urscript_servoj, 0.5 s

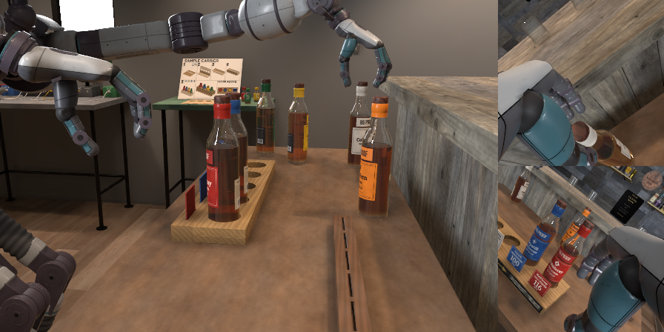R joints 111 114 -75 128 96 -33 0, 539 -520 198, 33 8 -94, 91 24 34, 60, tips 21 18 153, 30 98 155, 6 98 155. L joints 129 10 -80 37 77 -66 13, 1068 41 247, 0 0 -100, -97 26 0, 57, tips 21 -19 153, 30 -97 155, 6 -97 154. Torso joints 357. Camera 765 -1247 335, -1 97 -25, 100 1 0
servoj([1.9305, 1.9849, -1.3130, 2.2288, 1.6797, -0.5826, -0.0054]) # right
rq_move(127) # right
set_thumb([0.021, 0.018, 0.153]) # right
set_index([0.030, 0.098, 0.155]) # right
set_middle([0.006, 0.098, 0.155]) # right
servoj([2.2504, 0.1671, -1.3886, 0.6373, 1.3390, -1.1464, 0.2232]) # left
rq_move(133) # left
set_thumb([0.021, -0.019, 0.153]) # left
set_index([0.030, -0.097, 0.155]) # left
set_middle([0.006, -0.097, 0.154]) # left
set_torso([0.357])

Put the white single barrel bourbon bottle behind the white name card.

servoj([1.9318, 1.9851, -1.3098, 2.2288, 1.6812, -0.5854, -0.0050]) # right
rq_move(126) # right
set_index([0.030, 0.099, 0.155]) # right
servoj([2.2353, 0.1888, -1.4351, 0.6784, 1.3588, -1.1110, 0.2512]) # left
rq_move(164) # left
set_thumb([0.022, -0.031, 0.152]) # left
set_index([0.030, -0.088, 0.153]) # left
set_middle([0.006, -0.093, 0.153]) # left
set_torso([0.356])
